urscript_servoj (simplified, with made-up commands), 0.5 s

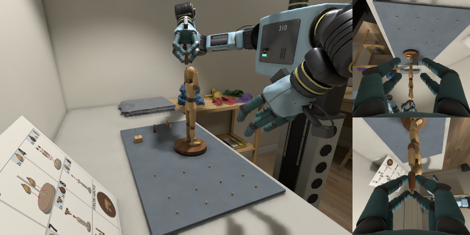R joints 79 41 -61 109 -81 70 78, 463 -1 1142, 14 68 -72, -98 19 0, 10, tips 18 -12 131, 19 15 132, -19 5 129, -19 -9 130. L joints 117 103 -121 115 -58 71 20, 382 320 1005, 17 -65 -74, 97 24 0, 41, tips 18 28 131, 19 -29 131, -19 -28 131, -19 28 131. Torso joints 720. Base. Camera 634 685 1165, -18 -93 -34, -98 19 -2
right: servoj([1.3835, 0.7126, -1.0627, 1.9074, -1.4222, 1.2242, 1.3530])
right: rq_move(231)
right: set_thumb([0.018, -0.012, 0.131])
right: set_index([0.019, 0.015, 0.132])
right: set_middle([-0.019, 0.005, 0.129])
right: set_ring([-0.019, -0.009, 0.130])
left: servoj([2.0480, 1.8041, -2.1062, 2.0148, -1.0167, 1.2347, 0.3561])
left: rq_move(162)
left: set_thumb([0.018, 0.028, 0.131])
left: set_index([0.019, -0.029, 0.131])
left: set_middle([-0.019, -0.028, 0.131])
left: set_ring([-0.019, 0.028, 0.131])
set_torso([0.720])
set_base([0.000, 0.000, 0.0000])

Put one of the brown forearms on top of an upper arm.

right: servoj([1.3418, 0.7256, -1.0697, 1.9124, -1.4226, 1.1942, 1.3360])
right: rq_move(255)
right: set_thumb([0.018, -0.009, 0.131])
right: set_index([0.019, 0.007, 0.129])
left: set_thumb([0.018, 0.029, 0.131])
